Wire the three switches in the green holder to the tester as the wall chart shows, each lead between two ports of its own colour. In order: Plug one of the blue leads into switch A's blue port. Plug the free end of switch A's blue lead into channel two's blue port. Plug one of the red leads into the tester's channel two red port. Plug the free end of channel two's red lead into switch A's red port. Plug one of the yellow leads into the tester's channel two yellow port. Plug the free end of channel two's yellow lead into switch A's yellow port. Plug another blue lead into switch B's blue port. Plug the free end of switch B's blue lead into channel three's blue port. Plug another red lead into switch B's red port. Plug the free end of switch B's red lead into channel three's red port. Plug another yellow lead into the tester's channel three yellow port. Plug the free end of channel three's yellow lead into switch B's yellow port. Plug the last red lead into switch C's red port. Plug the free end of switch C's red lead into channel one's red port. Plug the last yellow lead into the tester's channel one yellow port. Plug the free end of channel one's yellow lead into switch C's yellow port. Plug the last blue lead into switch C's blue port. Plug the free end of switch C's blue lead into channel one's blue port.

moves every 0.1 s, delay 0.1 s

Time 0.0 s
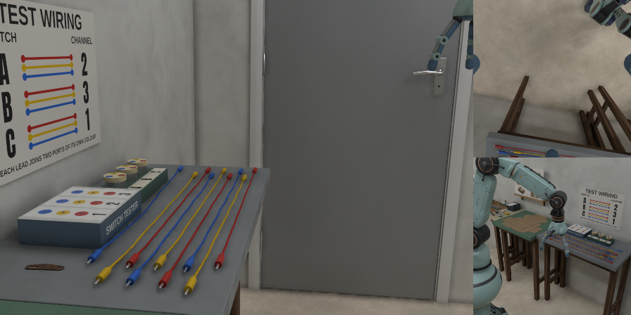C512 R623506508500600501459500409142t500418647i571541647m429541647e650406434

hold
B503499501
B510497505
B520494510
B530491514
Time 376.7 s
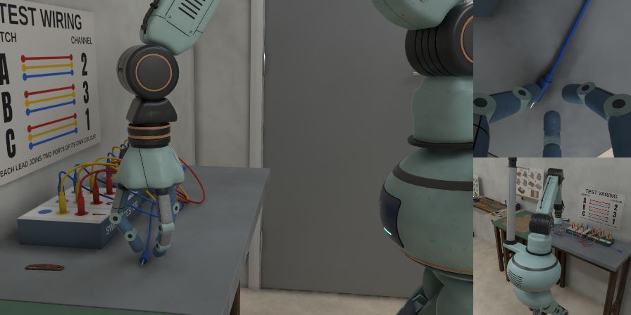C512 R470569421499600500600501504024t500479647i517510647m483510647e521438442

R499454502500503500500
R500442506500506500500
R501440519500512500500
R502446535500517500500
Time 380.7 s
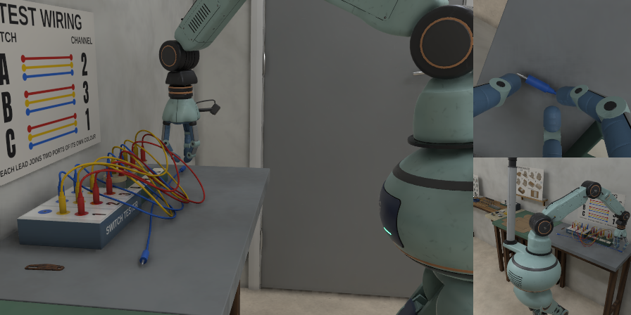C512 R467565553501600505485505401031t500457647i512507647m488507647e523452507

hold
R496503499
R493506499
R494510499500499500500
R498512499
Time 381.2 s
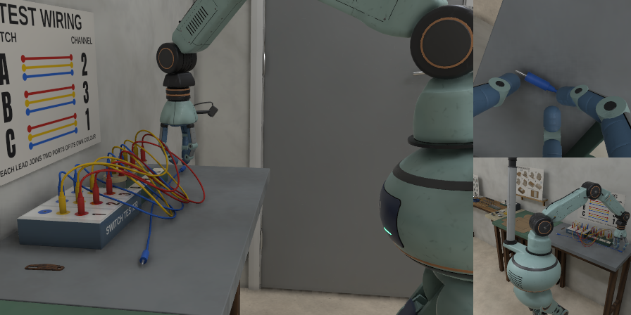C512 R465567552501600505486505401031t500457647i512507647m488507647e522453507

R500512499
R501509500
R500506500
R500503501
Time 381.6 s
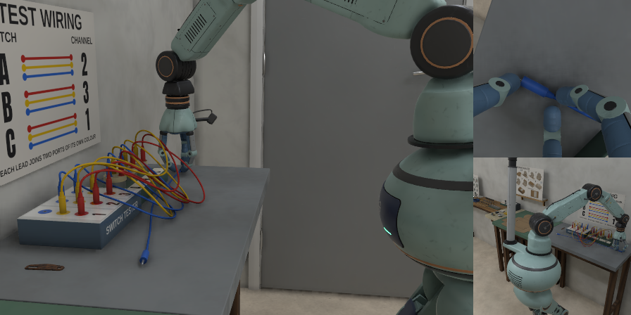C512 R465571552501600505486505401031t500457647i512506647m488507647e521456508

R500502500t500500499
Rt500501499
Rt500502499
Rt500503500
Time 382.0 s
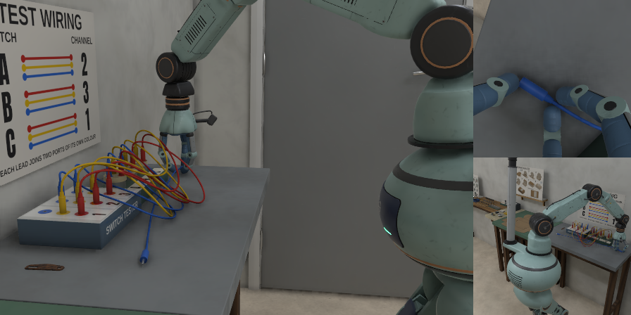C512 R465572552501600505486505401031t500456646i512507647m488507647e520457508

Rt500503500
Rt500502501i496498500m504498500
Rt500500501
Rt500498501i496498500m504498500
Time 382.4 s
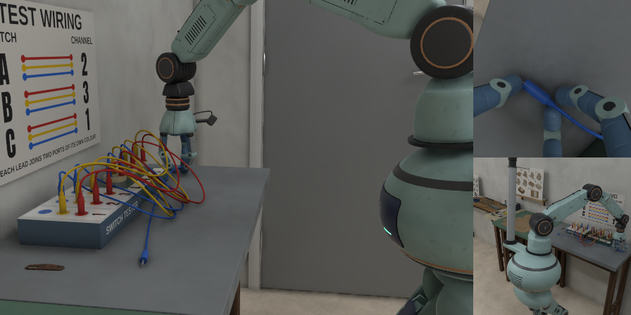C512 R465572552501600505486505401027t500459647i510506647m490506647e520457508

Rt500497501m503498500
Rt500497500
Rt500499500
Rt500500499i498499499
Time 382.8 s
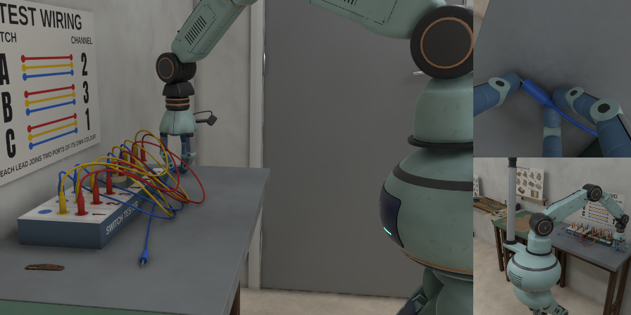C512 R465572552501600505486505401025t500456647i508505647m492504647e520457508

Ri497499498m502499498
Ri496498498
Rm502499498
Ri497499499
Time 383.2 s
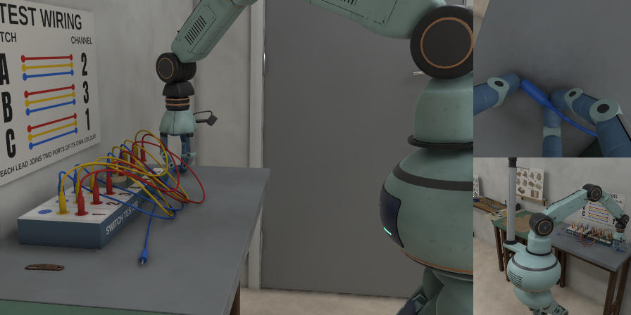C512 R465572552501600505486505401022t500456647i506503646m494503646e520457508

Ri500501500m500501500
Ri501501501m499501501
R500499501507500499500
R501498501520500497500i501500501
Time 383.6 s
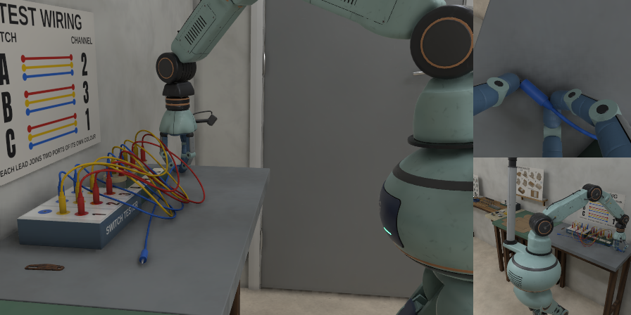C512 R465572553501600506486506401023t500456646i506504646m493504646e520457508

R501497499529500496500i501500500
R500496498533500496500
R499497499533500495500
R499497500533500495500
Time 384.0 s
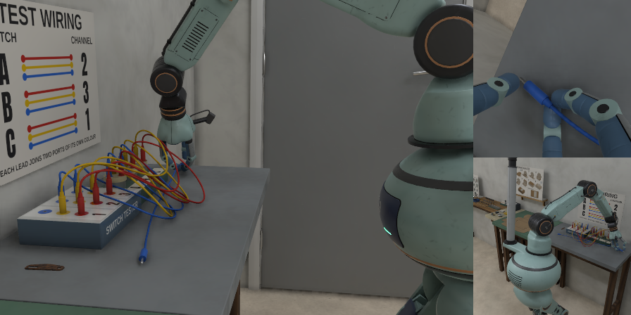C512 R466571553506589545488546412024t500456646i507504647m493504646e517453498

R499498499534500496500
R498500498533500496500
R497500498526499497500
R498500499515499499500
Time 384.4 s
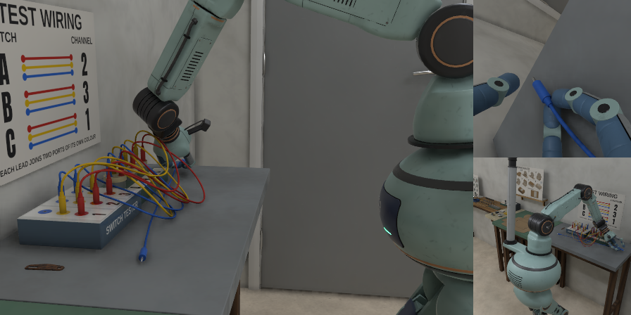C512 R466569554512559580492581441024t500456646i507504647m493504647e509461488

R500500500505500500500
hold
hold
hold
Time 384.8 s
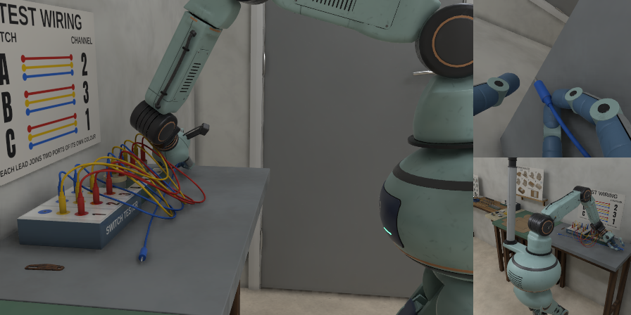C512 R466569554511553584492585448024t500456646i507504647m493504647e507466486

Rt500511500
Rt500510503
Rt500511503
Rt500512502
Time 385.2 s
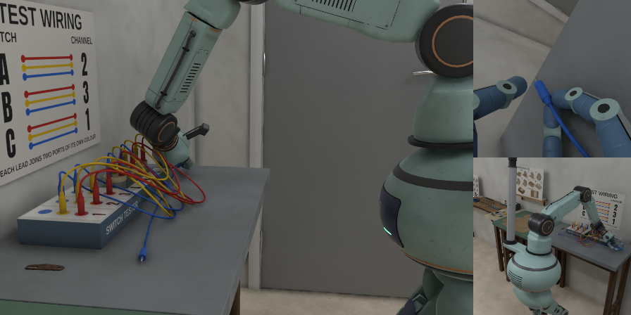C512 R466569554511553584492585448019t500465648i507504647m493504647e507466486

Rt500516499
Rt500517497
hold
hold
